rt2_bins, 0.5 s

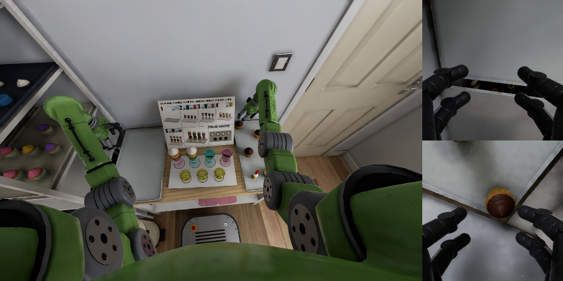R 690 -278 116, 20 15 -97, -50 86 3, 58, tips 19 -37 146, 18 37 146, -18 37 147, -18 -37 147. L 510 406 229, 21 0 -98, -98 0 -21, 57, tips 18 36 147, 18 -36 147, -18 -36 147, -18 36 147. Base. Camera 105 -6 781, 54 -5 -84, -9 -100 0

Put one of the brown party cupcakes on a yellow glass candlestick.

0 134 140 108 128 128 128 138 128 128 128 128 128 128 128 128 128 128 128 128 128 128 128 128 128 128 141 128 128 128 128 128 128 128 128 128 128 128 128 128 128 128
